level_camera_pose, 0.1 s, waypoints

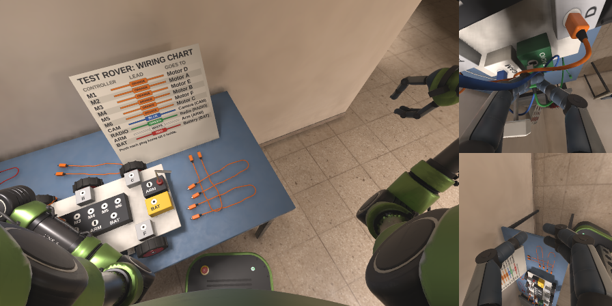R 489 480 443, -24 89 38, 42 45 -79, 24, tips 0 -22 145, 12 20 147, -12 20 146. L -658 689 56, -58 80 -16, 4 -17 -98, 0, tips 0 10 144, 12 4 142, -12 -16 148. Base. Head -1 60. Camera 1647, 0 87 50, 100 0 0
R622620361476589538542545421024t500500500i500500500m500500500 L335672264442580484504483402000t500500500i500500500m500500500 B500500500 E500500

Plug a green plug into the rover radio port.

R622620361475589538542545421025 L336672264429569484501478402000t500490496i500501500m500516494 B500499500 E499500
